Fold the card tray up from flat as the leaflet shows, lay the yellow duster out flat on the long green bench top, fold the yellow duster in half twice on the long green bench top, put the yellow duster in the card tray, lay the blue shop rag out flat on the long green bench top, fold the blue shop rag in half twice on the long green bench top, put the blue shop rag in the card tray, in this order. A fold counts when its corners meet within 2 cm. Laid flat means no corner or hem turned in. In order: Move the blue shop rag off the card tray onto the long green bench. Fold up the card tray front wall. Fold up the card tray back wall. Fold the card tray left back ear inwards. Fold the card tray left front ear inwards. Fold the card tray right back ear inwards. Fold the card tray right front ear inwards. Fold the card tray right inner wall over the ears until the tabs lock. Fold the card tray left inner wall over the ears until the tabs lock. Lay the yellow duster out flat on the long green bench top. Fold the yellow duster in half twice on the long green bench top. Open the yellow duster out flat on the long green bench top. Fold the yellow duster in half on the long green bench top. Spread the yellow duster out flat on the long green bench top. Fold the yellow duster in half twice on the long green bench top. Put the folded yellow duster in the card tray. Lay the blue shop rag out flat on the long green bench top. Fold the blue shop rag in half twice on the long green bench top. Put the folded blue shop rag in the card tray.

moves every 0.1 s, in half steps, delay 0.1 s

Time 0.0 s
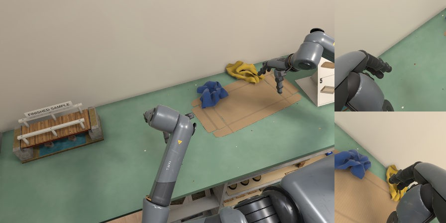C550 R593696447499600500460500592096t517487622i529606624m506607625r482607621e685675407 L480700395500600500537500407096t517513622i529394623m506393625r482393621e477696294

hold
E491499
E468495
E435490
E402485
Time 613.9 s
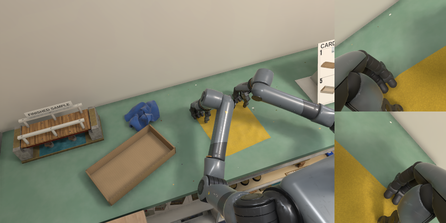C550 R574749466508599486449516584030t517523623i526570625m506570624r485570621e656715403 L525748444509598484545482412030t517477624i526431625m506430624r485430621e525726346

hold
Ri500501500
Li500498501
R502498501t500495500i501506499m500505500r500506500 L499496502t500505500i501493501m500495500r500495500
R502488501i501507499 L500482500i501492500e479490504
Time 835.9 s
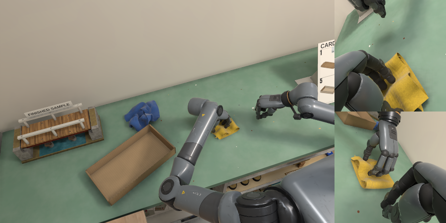C550 R586734432484599506409483537000t515541623i524550625m506545563r486543556e695709383 L542749430500600500411500454046t517484623i526421624m506422624r485421621e493709337

Lt500501500m500496501
L494508498t500498500i500499501
L494506498m500498501
L494504498
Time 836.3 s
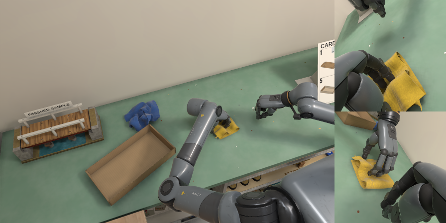C550 R586734432484599506409483537000t515541623i524550625m506545563r486543556e695709383 L541750429500600500411500454053t517488623i527418624m506418624r484420621e492709336

Li500502500m500500501
L498504499
Li500503500m500501500
Lm500501500
Li500502500m500502500
Li500503499
L498498499500500500500m500502500
L496492498499500502500i500502500
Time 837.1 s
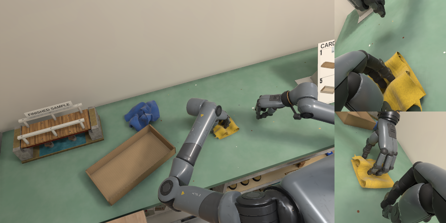C550 R586734432484599506409483537000t515541623i524550625m506545563r486543556e695709383 L540749429500600500411500455051t517486623i527420625m506419625r484420621e492709336

R500500500 L494482498
L492470499501498498500i500499500
L486466496504500491500i500499500
L477472493509500484500
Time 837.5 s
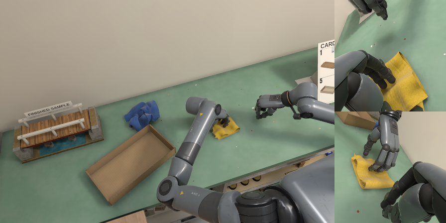C550 R586734432484599506409483537000t515541623i524550625m506545563r486543556e695709383 L539746429500600500411500454049t517486623i526421625m506420625r484420621e491708336

L468480493510500480500
L462488493512500477500
L464494492512500477500
L468496493511500479500
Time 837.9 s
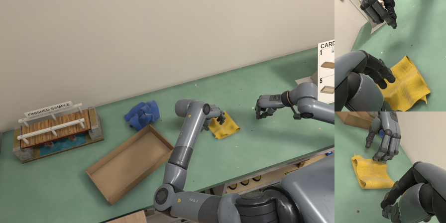C550 R586734432484599506409483537000t515541623i524550625m506545563r486543556e695709383 L534741428514599508412516455049t517486623i527420625m506420625r484420621e488709329

L474494496508500482500
L480496496506500485500
L488500497504500491500
hold
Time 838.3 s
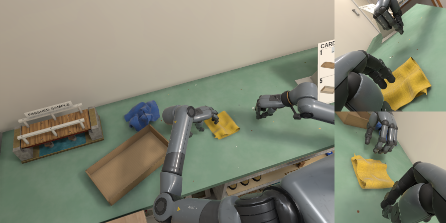C550 R586734432484599506409483537000t515541623i524550625m506545563r486543556e695709383 L528740427528595514416531456049t517486623i527420625m506420625r484420621e488712324

L500500500
L500500500
hold
R502500501 L504500502499500502500t500495500i500505500m500505500r500505500
R504498500 L516498504498502506500t500490500i499510500r501510500
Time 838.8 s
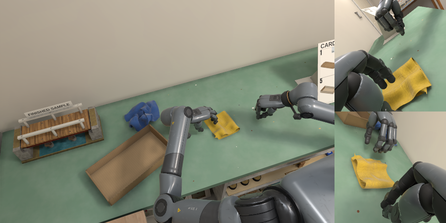C550 R586734432484599506409483537000t515541623i524550625m506545563r486543556e695709383 L528740427529595515416533457049t517486623i527421625m506420625r484420621e488712324

R509498499 L530496510497504507500t500495500i500505500m500505500r500505500
R513500499 L543494516495504511500t500496500i500505500m500505500r500505500
R518502499 L549496518494502515500t500497500i500503500m500505500r500503500
R518500499 L551496519494504515500m500504500
